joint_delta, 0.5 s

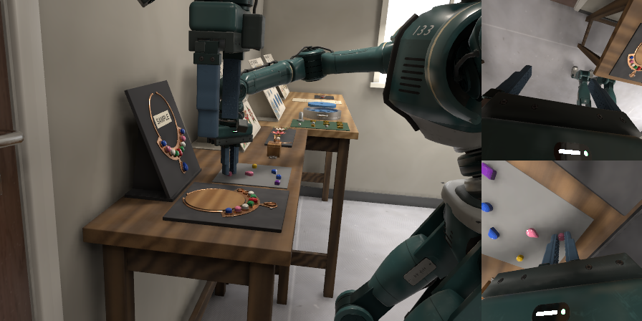R joints 82 33 -96 85 84 -79 -80, 509 -157 21, -1 0 -100, 73 69 0, 13. L joints -21 116 27 96 115 -91 17, 412 435 263, 0 0 -100, 0 -100 0, 110. Torso joints 356. Base. Camera 309 927 349, 15 -95 -26, -99 -17 4

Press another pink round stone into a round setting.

R537482501536524474549495 L500501500499501499500500 T499
